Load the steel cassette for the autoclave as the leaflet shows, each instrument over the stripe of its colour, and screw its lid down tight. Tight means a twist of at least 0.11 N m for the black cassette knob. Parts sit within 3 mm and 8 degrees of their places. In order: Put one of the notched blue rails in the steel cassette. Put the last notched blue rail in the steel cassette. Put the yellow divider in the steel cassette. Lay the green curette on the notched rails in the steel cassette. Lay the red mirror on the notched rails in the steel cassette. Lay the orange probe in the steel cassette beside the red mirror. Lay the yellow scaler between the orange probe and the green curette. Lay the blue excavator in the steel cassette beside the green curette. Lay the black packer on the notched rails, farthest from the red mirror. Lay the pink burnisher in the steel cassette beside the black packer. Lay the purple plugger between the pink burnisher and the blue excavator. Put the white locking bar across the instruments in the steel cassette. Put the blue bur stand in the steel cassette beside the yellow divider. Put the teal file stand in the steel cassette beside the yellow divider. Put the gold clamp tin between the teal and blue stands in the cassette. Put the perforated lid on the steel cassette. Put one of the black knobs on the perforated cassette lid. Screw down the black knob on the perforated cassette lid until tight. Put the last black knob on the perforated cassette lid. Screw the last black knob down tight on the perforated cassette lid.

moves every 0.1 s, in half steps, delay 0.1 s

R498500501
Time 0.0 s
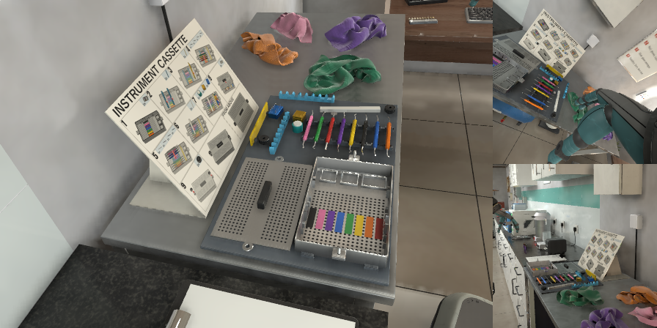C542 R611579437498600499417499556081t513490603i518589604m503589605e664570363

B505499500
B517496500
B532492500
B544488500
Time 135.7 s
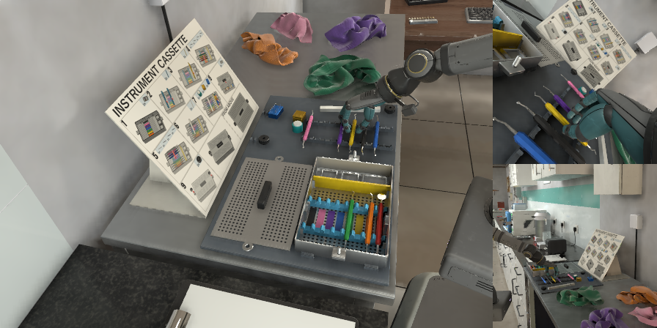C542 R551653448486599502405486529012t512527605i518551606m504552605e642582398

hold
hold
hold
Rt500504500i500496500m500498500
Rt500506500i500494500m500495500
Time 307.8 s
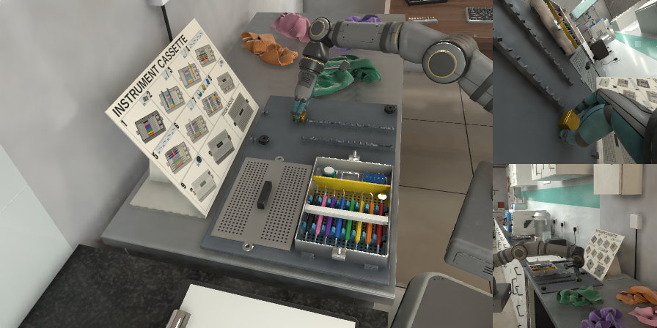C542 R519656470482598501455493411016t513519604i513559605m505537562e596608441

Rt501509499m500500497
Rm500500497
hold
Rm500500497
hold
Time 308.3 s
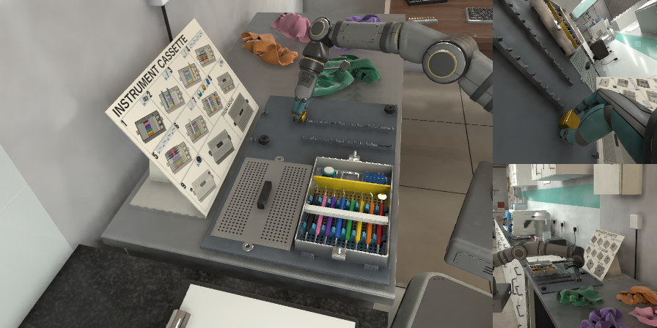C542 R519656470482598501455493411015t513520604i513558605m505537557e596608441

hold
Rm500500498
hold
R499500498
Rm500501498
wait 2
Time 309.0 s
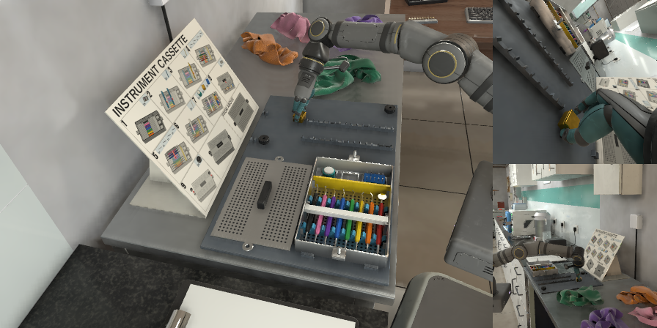C542 R519656470482598502455493411015t513520604i513558605m505538553e596608441

R502494499
R502488499500502500500
R502478499500508500500
R503468495500516500500
R507460484500526500500
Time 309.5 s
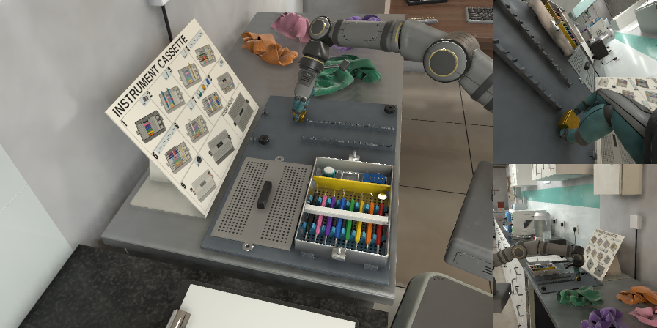C542 R519654470482598502454493411015t513520604i513558605m505538552e596606441

R512458471502536499500
R514460461503540497500
R516464455503542497500
R517468446503542497500
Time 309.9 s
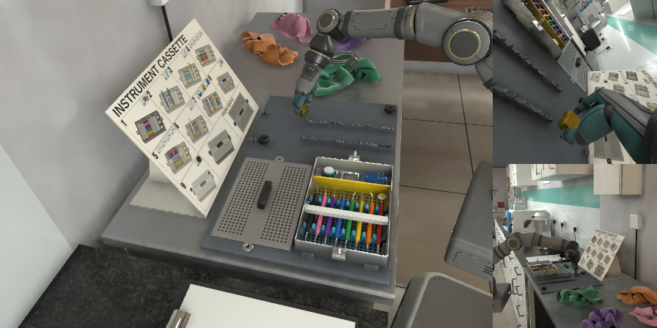C542 R521648466483598506439494421015t513520604i513558605m505538552e602593435

R519474442503542497500
R521482435502540499500
R521486429500540500500
R520490425500540500500
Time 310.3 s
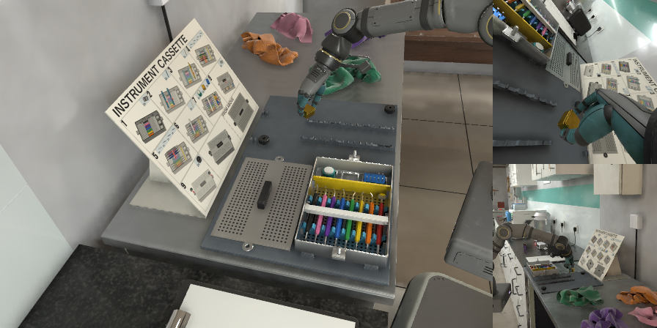C542 R524643457487598511421496439015t513520604i513558605m505538552e610580423

R520490425500540500500
R522490427499540498500
R524490427499540498500
R524492427500540500500
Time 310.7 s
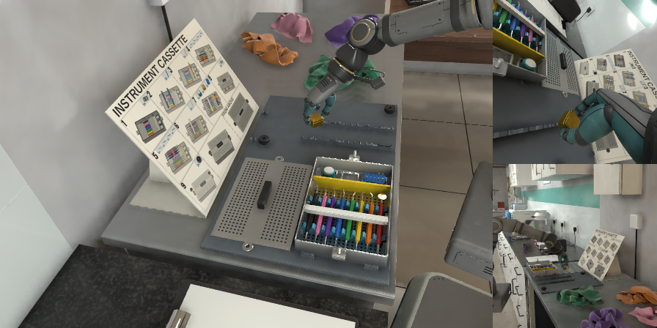C542 R527642444490598514409496459015t513520604i513558605m505538552e619572411

R526496428500540503500
R527498430500540503500
R528500431498542501500
R527500430500542503500
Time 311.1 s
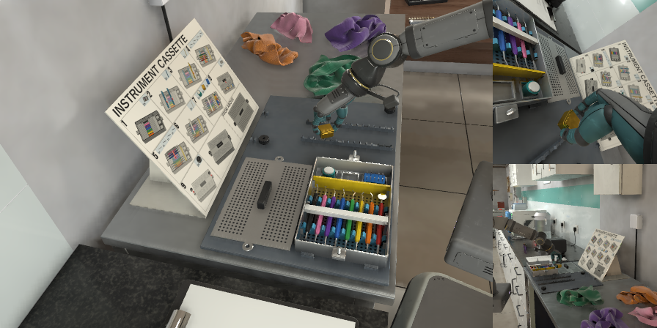C542 R532641432492598516402495482015t513520604i513558605m505538552e628569401

R527500430500542503500
R527500427498542504500
R526504428498542504500
R526514435500540506500
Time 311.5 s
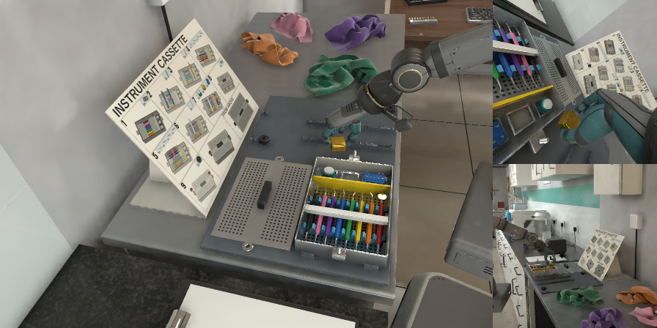C542 R537641420495598518400494506015t513520604i513558605m505538552e636568394

R526524444501536504500
R519532463500526503500
R509532479
R502522493
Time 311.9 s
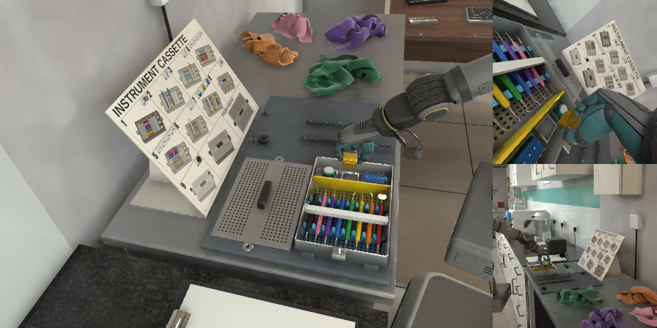C542 R541644409496598519404491527015t513520604i513558605m505538552e640569386

hold
hold
hold
hold
hold
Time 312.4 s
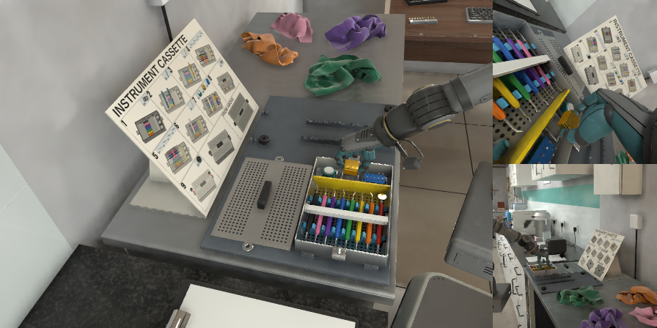C542 R542647408497598518405491529015t513520604i513558605m505538552e639569386

R500500503
R498500504
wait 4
R500502503500498500500
R501506502501498502500
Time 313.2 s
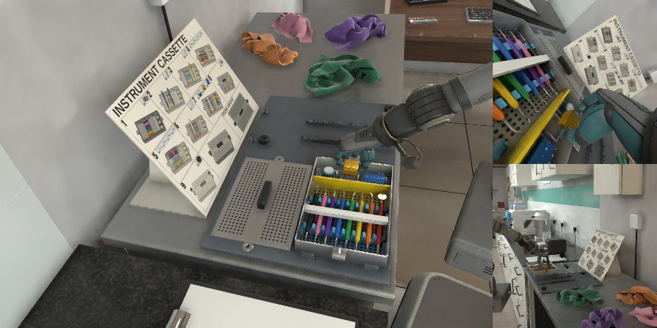C542 R542647408497598518405491529015t513520604i513558605m505538552e639569386

R503510503
R503510503501498502500
R501510504
R501510502501496502500
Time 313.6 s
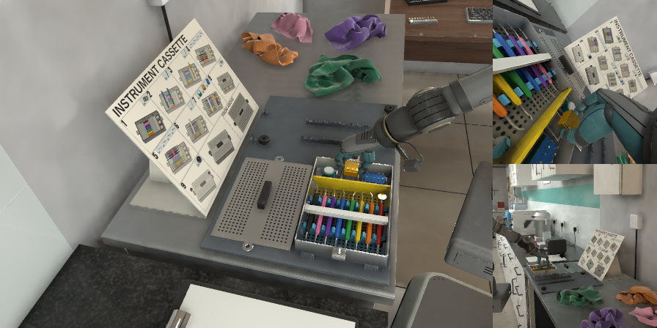C542 R542649409496598519404490528015t513520604i513558605m505538552e638569386

R501510502
R501508502
R498506501
R497506503
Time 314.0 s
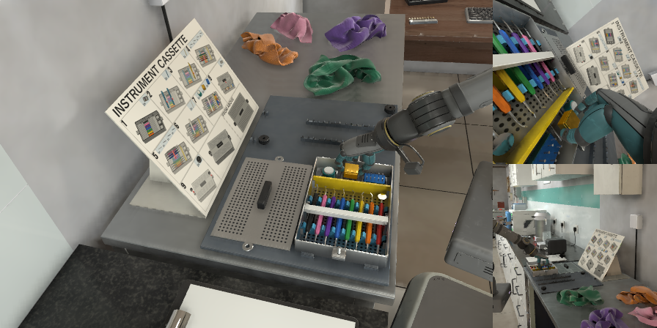C542 R542650409495598520404490526015t513520604i513558605m505538552e638569385

R497506503
R500506503
R500506500
R500506500
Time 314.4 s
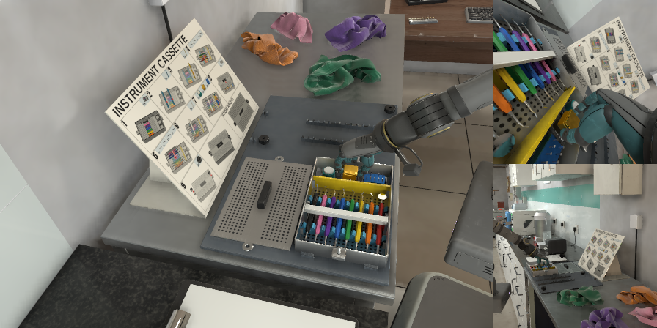C542 R542652409495598520404490526015t513520604i513558605m505538552e637569386

R500506503
R500506503
hold
R501504502
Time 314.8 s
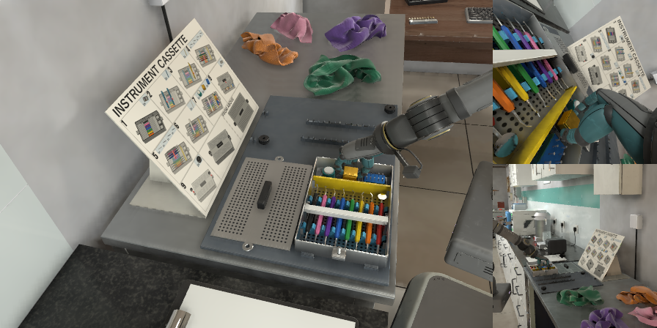C542 R542653409495598520404490526015t513520604i513558605m505538552e636569385

R501504502
R501504502e498498507
R501504502
R501506502
